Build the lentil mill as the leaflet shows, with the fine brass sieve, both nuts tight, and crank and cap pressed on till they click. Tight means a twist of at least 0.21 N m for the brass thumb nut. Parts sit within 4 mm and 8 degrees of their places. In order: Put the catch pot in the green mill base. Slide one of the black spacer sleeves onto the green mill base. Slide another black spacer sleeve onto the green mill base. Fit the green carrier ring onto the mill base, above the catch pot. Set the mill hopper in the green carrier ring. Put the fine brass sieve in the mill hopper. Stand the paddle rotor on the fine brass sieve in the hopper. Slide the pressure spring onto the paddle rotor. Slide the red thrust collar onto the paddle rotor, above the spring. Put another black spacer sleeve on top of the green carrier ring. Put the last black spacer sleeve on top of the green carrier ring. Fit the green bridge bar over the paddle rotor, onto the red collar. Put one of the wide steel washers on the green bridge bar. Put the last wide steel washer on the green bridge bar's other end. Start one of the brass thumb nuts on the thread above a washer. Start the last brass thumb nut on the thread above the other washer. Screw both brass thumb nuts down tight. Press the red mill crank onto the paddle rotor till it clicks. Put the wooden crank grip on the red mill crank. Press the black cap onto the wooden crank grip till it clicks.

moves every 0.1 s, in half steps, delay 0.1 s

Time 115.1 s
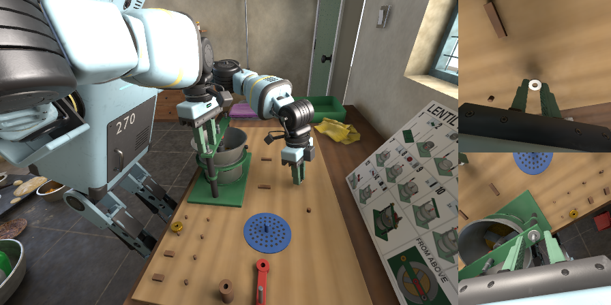C532 R482567364500600500449500414035e455500293 L548608374511599491564500577022e497539439

R469460467500510500500 L462410534500478500500
R458476455500514500500 L452410539499472502500
R456492452500514500500 L451408541499470502500
R461506458500512500500 L450410543501470503500
R466532462499514502500 L448410544501470503500
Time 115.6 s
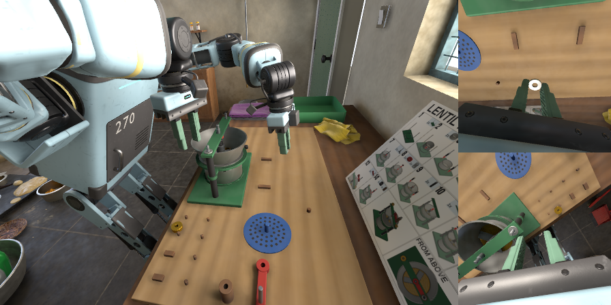C532 R473560354501600500440501420035e444498284 L537584384513599493545500589022e502520457

R467556464499518502509e470526469 L445412547501470503500
R471578467499520502500e477532474 L439424552501468503500e488434557
R476588471500522500500 L433436558501468503500e483442560
R477592474500524500500 L425450564500468500500
R476592476498522499500 L419470569500468500500
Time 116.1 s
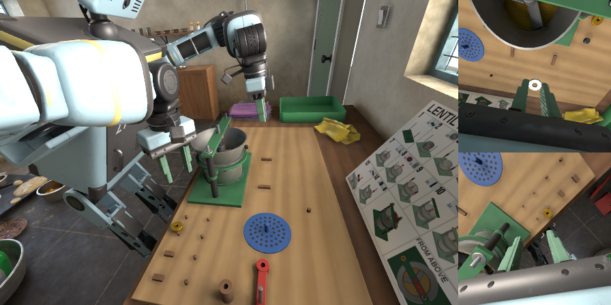C532 R465578345500600500427500432044e436506276 L521564398514599497518500598022e499503473

R478594476498522499500 L415486574501468503500
R478592478500520500500 L415498574501468503500
R480582479500518500500e489544488 L422506565501470503500e478482554
R483572482500516500500e494536494 L432512556501474503500
R487554487501512498500e492528493 L450514543501482503500
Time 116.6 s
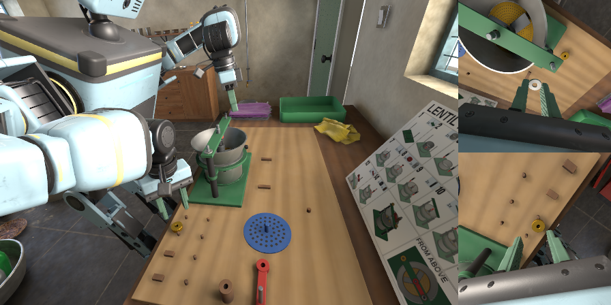C532 R459601339500600500415500447044e434520271 L500562416515599501490501600022e494497491

R492536491501508498500 L468516528499490502500
R497516495 L486510512500496500500
R499506497 L494506504
hold
hold
hold
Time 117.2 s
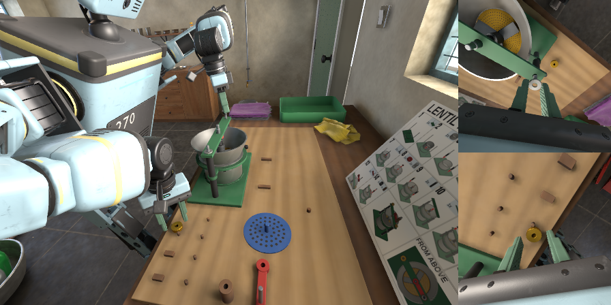C532 R458608337500600500413501451044e432525270 L494564421514599502484500599022e492496496

L500504500
L501508498500498500500
L498510499
L500512500
L500512500
L500510500
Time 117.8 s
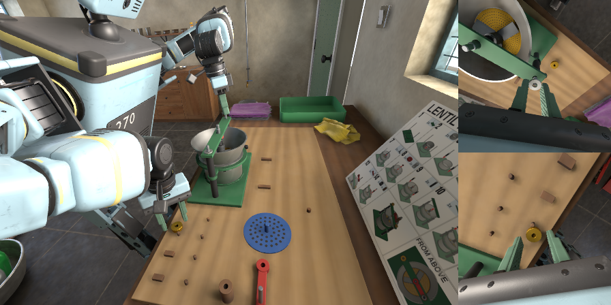C532 R458608337500600500413500451044e432525270 L494566421514599502483500599022e492497495

L500506500
hold
hold
R502514501 L500508500
R502524501 L500516500
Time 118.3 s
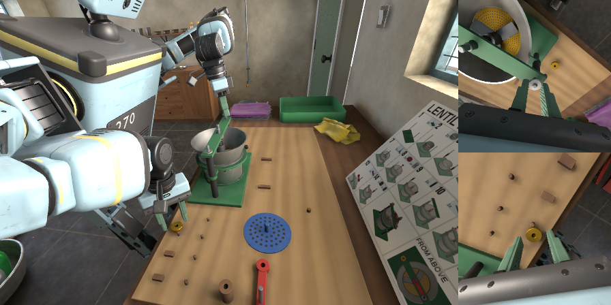C532 R458608337500600500413500451044e432525270 L494568421514599502483500599022e493498495

R502526501499502502500 L500518500
R502520501 L500514500
R500512500 L500510500
R500504500 L498504499
hold
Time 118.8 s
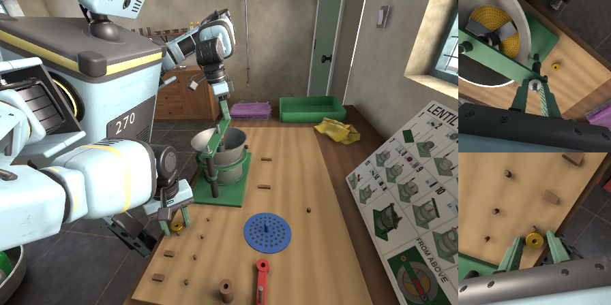C532 R458613337500600500413500451044e434527271 L494571421514599502483500599022e493500495

R500500500500500500460 L500504500499500502514
R500500500500500500460 L500504500499500502513
R500500500500500500460
hold
R500498500 L499502502
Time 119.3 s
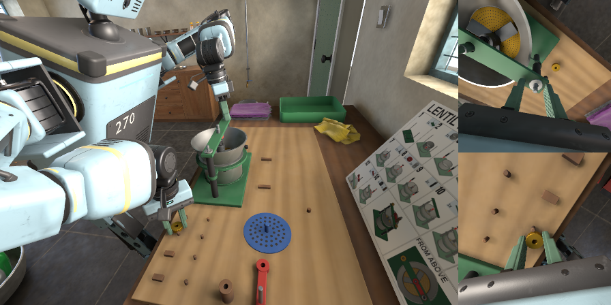C532 R458614337500600500413500451029e434528271 L494571420514599502483501599035e494500495

R502486501 L497492501
R504470501500498500500 L499482502
R506458506500492500500 L511482506499496502500
R509450511500484500500e505466504 L526490510499490504500
R515432518500474500500e511452510 L538496525499484508500
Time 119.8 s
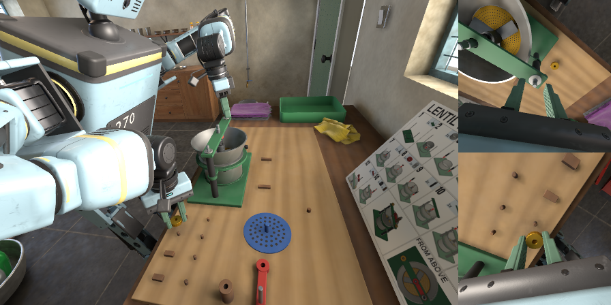C532 R459607338500600500415500448029e434525271 L495568421513599502481500598035e493499496

R520414521500468500500 L543500537498478512500
R522404524500464500500 L530504545496478511500e485514546
R522402524500464500500 L514510549498480508500e482512549
R522402524500464500500 L501528542498480508500e485520546
R519408525499464502500 L495550536497478510509e491530535
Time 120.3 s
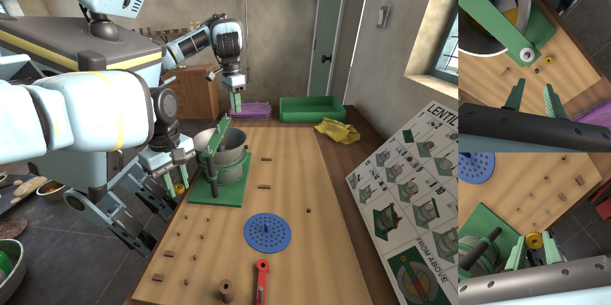C532 R464583344500600500434500425029e436511274 L503569432504600501463500593035e490502506

R520416523500464500500 L491568527496472505500
R517428520500466500500 L487584521499466502500
R515440518500476500500 L482596515500464500500
R516452516500486500500 L479602512500466500500
R515472518500490500500 L481596513500470500500e508542501
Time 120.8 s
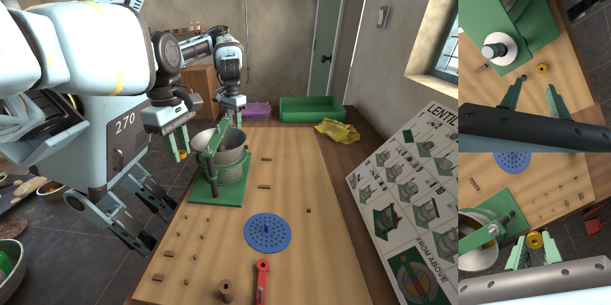C532 R469564349500600500457500410029e438501279 L500588438500600500441500581044e490513512

R517488520500492500500 L484586512500472500500e508540496
R525500527500490500500 L487562508500480500500e505532497
R533508536500486500500 L492542506500486500500e503522499
R538512544500480500500 L497520503
R542512545500476500500
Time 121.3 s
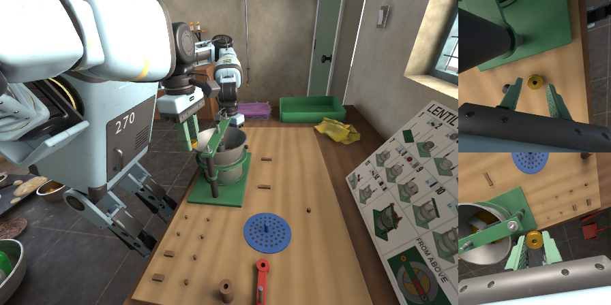C532 R475561356500600500466500406029e445498285 L496608440499600500425499566044e491522511

R535512536500480500500
R525508527501486498500
R514504515
hold
hold
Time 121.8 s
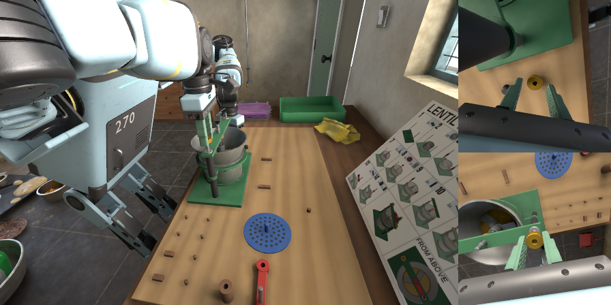C532 R483564364500600500481500402029e454499293 L496609440500600500424500565044e491523511

hold
R498500499
R498504499500498500500e498498499
R498508499e499498502
R498510499
R500508500
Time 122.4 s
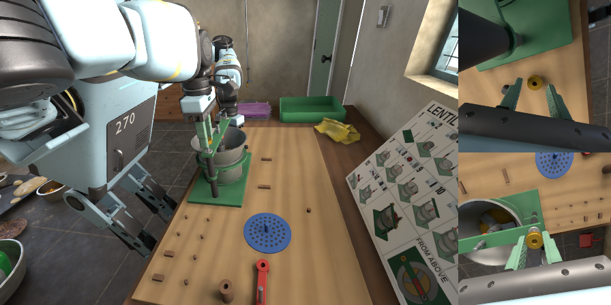C532 R482565364500600500482500402029e454499293 L496609440500600500424500565044e491523511

R500510500
R500510500
R500510500
R500510500
R500510500
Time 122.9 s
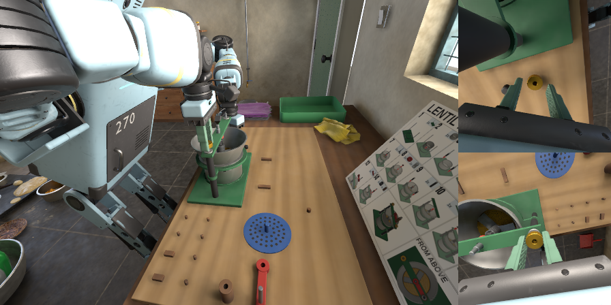C532 R482567364500600500482500402029e455500293 L496609440500600500424500565044e491523511

R500508500
R498504499
hold
hold
L498512499
L498522499
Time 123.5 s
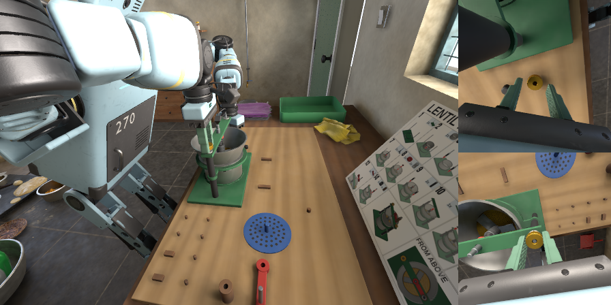C532 R483569364501600500482500402029e455501293 L496609440500600500424500565044e491523511

L499524502499498497500
L499518502
L499510502
hold
hold
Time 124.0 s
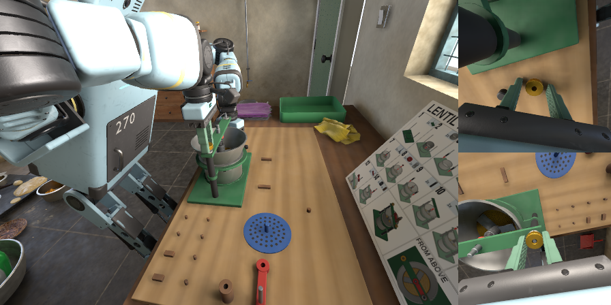C532 R483569364501600500482500402029e455501293 L496613441501600499424501565044e492526511

L500500500500500500460
L500500500500500500460
L498500499500500500460
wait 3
L500500500500500500465
hold
L500496500
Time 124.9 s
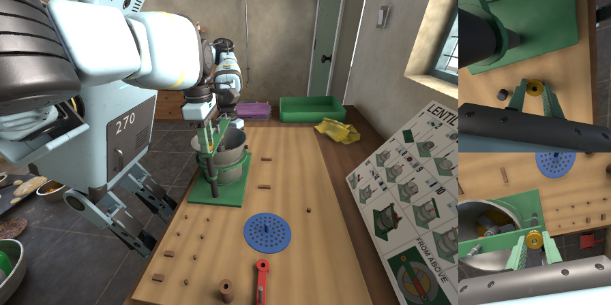C532 R483569364501600500482500402029e455501293 L496613441501600499424501565028e492526511

L500482500
L500460500e496474501
L500436500e491460508
L501418498e487456513
L500406500e484452512
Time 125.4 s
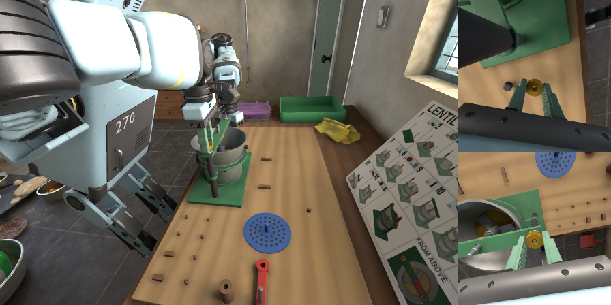C532 R483569364501600500482500402029e455501293 L496603441501600499424501565028e491521512

L500398500
L499396496
L497400489
L498404474
L496410465e502450469
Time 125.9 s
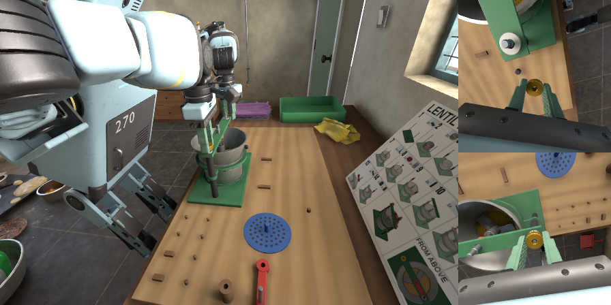C532 R483569364501600500482500402029e455501293 L496576439501600499424501564028e486509515

L495422463e502452467
L496440467e503464472
L496462473
L495484475
L495504465
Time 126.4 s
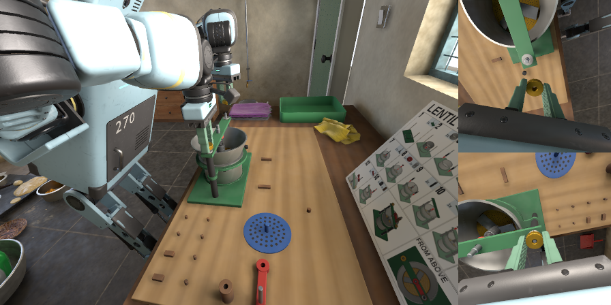C532 R483569364501600500482500402029e455501293 L494560430501600500424501565028e487498508

L494514454
L495516458
L495512469
L497506482
hold
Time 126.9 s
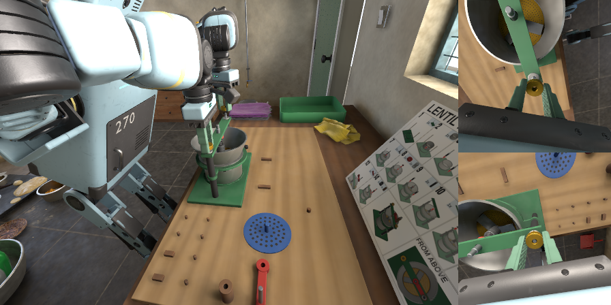C532 R483569364501600500482500402029e455501293 L493563421500600500424500564028e491497498

hold
hold
L500502500
L500506500502502501500
L500510500
L500512500
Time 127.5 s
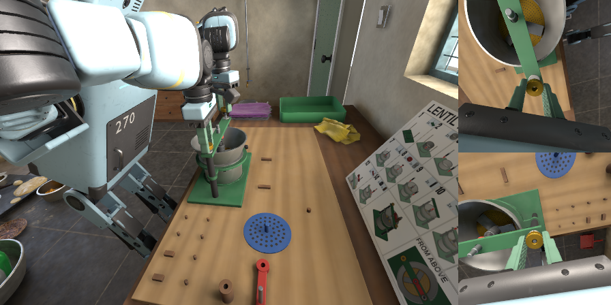C532 R483569364501600500482500402029e455501293 L493564421500600500424500565028e492498497

L499510502
L499510502
L500510500
L498510499
L498510499
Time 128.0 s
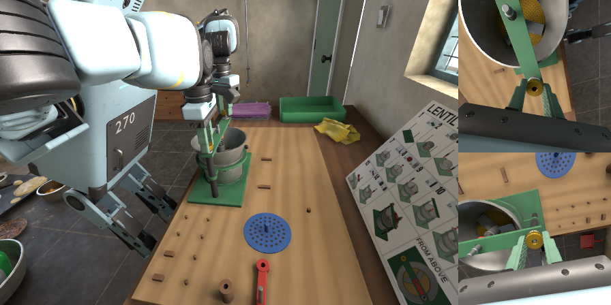C532 R483569364501600500482500402029e455501293 L493567421500600500424500565028e493499497

L500510500
L500508500
hold
hold
R498502499499536502500 L497504501500542500500e501506503
R498502499499572502500 L497504501500586500500
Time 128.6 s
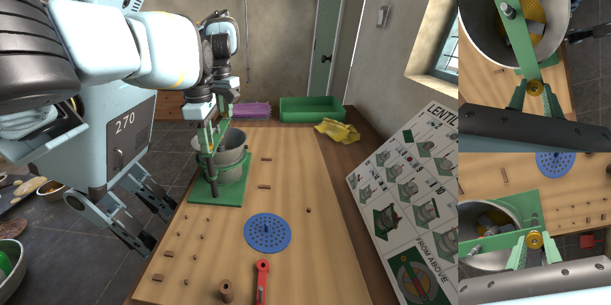C532 R483569364501600500482500402029e455501293 L493568421500600500424500565028e493500497

R498502499500588500500e496482505 L497504501500604500500e503516503
R498502499500590500500 L497504501500606500500
R498502499500590500500 L497504501500606500500
R500502500502590501500e496484507 L499504502499606502500
R500502500502588501500 L499504502501606503500e504514501
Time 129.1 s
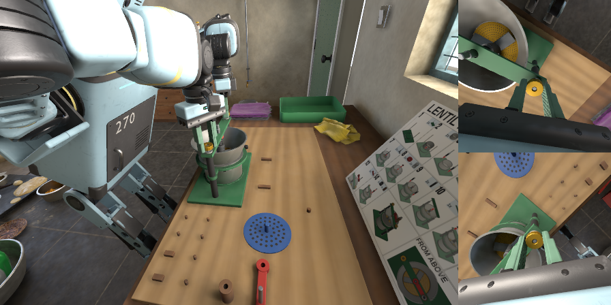C532 R482569364501600500420500440029e454498294 L493568421501600500501500600028e494504498

R500502500500588500500 L499504502500606500500
R500502500500588500500 L499504502500606500500
R500502500500588500500e495480509 L499504502502606501500
R500502500500588500500 L499504502502606501500
R502502501500588500500 L499504502500604500500e503514503
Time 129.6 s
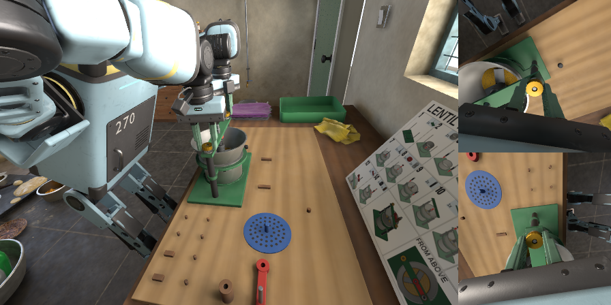C532 R482569364500600500401500516029e453493296 L493569421500600500583500555028e495508498

R502502501500588500500 L499504502499606502500
R502502501500588500500e494478511 L500504500500606500500
R502502501500588500500 L500504500500606500500
R502502501500588500500e500500500 L500504500502606501500e503510499
R502502501500588500500 L500504500502604501500
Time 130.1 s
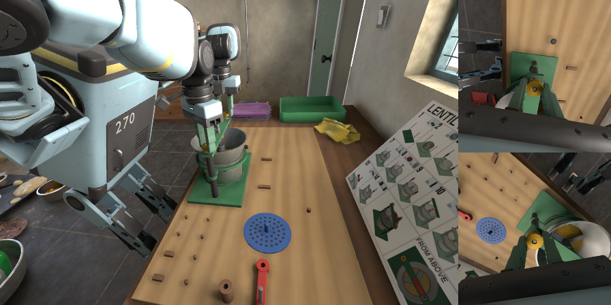C532 R482569365500600500444500583029e452487299 L493569421500600500593499463028e496512498

R502502501500588500500e503504499 L500504500502606501500
R503502499500588500500e501504496 L500504500499606502500
R503502499501588498500 L500504500499606502500
R503502499501588498500e501504498 L500504500500606500500
R503502499500588500500 L500504500502606501500
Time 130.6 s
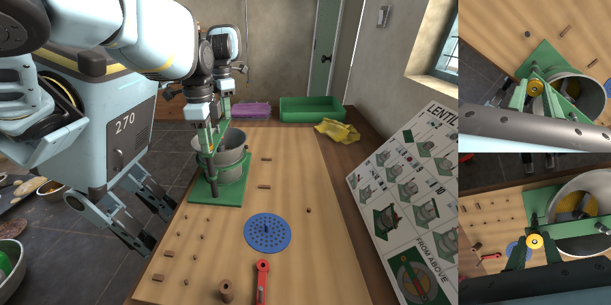C532 R482569365500600500521500598029e452488299 L493569421500600500523500403028e497515498

R503502499500588500500 L500504500502604501500e503510499
R501502498501588498500e499500497 L500504500500606500500
R501502498500588500500e502510494 L500504500500608500500
R501502498500586500500 L500504500502606501500
R501502498500586500500 L500504500502604501500e503510499
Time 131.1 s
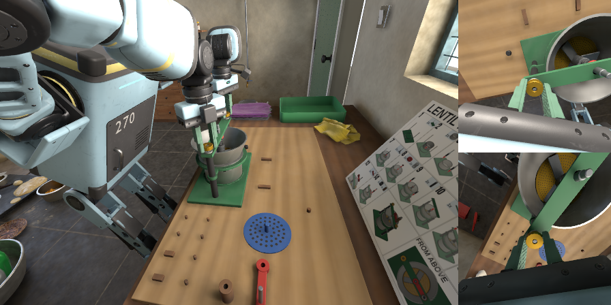C532 R483569365500600500586500552029e452488299 L494569421500600500432500426028e497518498

R501502498500582500514 L500504500500598500515
R501502498500552500510 L500504500500562500511
R500500500500520500500 L500502500500524500500
hold
R500500500500492500500 L499500502500494500500
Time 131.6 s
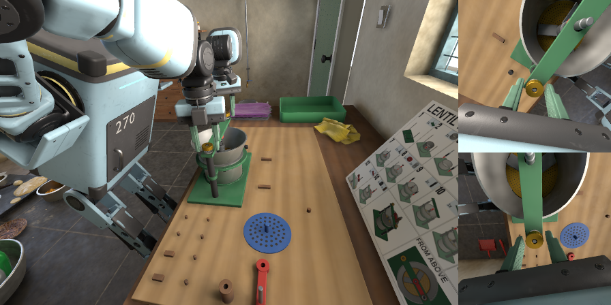C532 R483569364500600500600500499039e451485300 L494569421500600500401500483039e497520498

R500500500500454500500 L499500502500456500500
R500500500500412500500 L500500500500416500500e498486499
R500500500500392500500 L501500498502396501500
R500500500500388500500 L501500498500394500500
R500500500500390500500e506522489 L500500500500394500500
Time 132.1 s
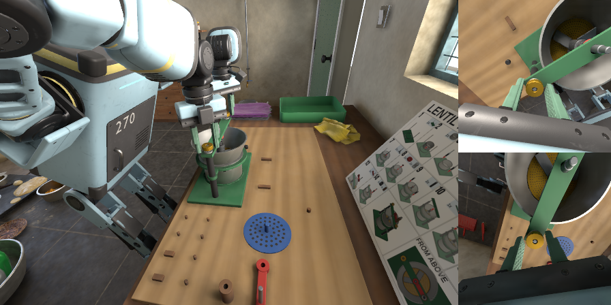C532 R483569364500600500587500550039e452489298 L494569421500600500422500437039e497518498

R500502500500390500500 L499500502500394500500
R500500500500390500500 L500500500500394500500e497484501
R500500500500390500500 L500500500500394500500
R502500501500390500500e505520491 L500500500500394500500
R500502500500388500500 L500500500500392500500
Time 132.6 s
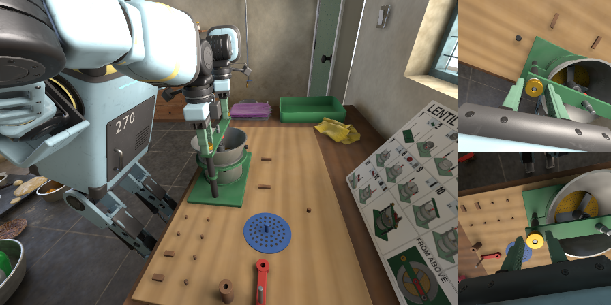C532 R482569364500600500502500600039e454496295 L493569421500600500509500400039e497515498

R500500500500390500500 L500500500500394500500e497486501
R500500500500390500500 L500500500500394500500
R500500500500388500500e504518495 L500500500500392500500
R500502500500388500500 L500500500500394500500
R500502500500388500500e504518495 L499500502500394500500e497482503
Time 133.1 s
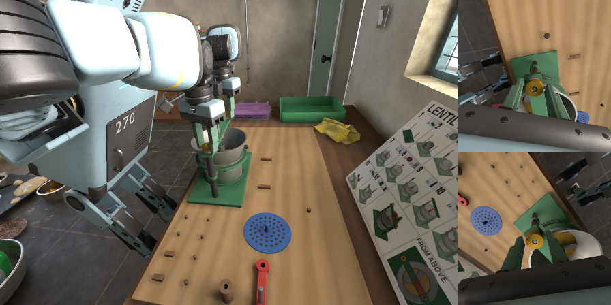C532 R482569364500600500416500554039e455501293 L493569421500600500588500453039e496513498

R500500500500390500500 L500500500498394499500
R500500500500390500500e503514497 L500500500501394498500
R500500500500388500500 L500500500500392500500
R500500500500390500500 L500498500500394500500
R500502500500388500500e504516499 L499502502500392500500e495484503
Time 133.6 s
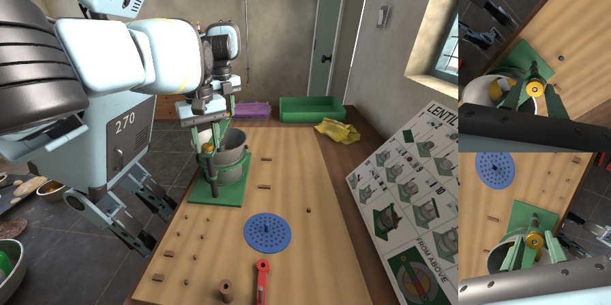C532 R482569364501600500411501455039e456506292 L493569421500600500588500547039e495509498

R500500500500390500500 L500500500500394500500
R500498500500390500500 L500498500500394500500
R500500500498390499500e504510501 L500498500500394500500e495482496
R500502500498388499500 L500500500500392500500
R500500500500390500500 L498500499500394500500
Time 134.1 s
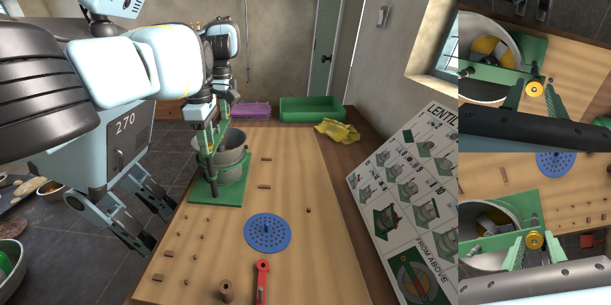C532 R483569364500600501482501402039e457510292 L493569421500600500518500598039e494505498

R500500500499396502500e503510499 L500500500500400500500
R500500500500434500500 L500500500500438500500
L500500500500476500500
R500502500500496500500
R500500500500500500461 L500500500500500500461
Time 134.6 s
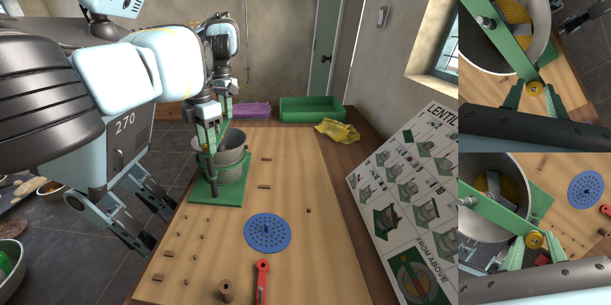C532 R483569364500600500558500419039e457512291 L493569421500600500444500583039e493502497

hold
hold
hold
hold
hold
R500500500500546500500 L499500502500544500500
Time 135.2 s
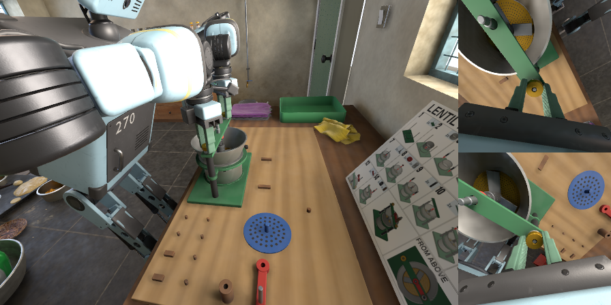C532 R483569364500600500559500419028e457512291 L493569421500600500444500583028e493502497

R500500500500592500500 L499500502500588500500e502508501
R500500500500610500500 L499500502500608500500
R500500500500610500500e499484504 L500500500500610500500
R500500500499612502500 L500500500500608500500
R500500500500612500500e496482501 L500500500500608500500
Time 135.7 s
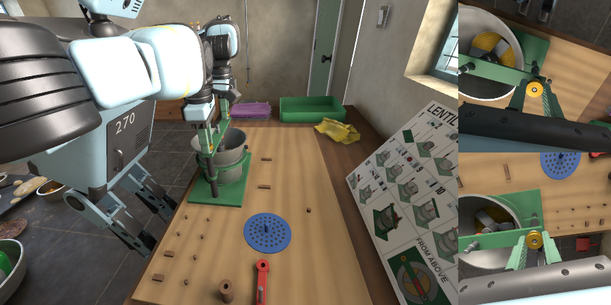C532 R482569364500600500479500402028e457510292 L493569421500600500522500598028e494505498

R500500500500610500500 L500500500500606500500
R500500500500612500500e497484503 L500500500500608500500
R500500500500612500500 L500500500500608500500e503510499
R500500500500612500500 L500500500500606500500
R500500500500612500500e495480503 L500500500500606500500
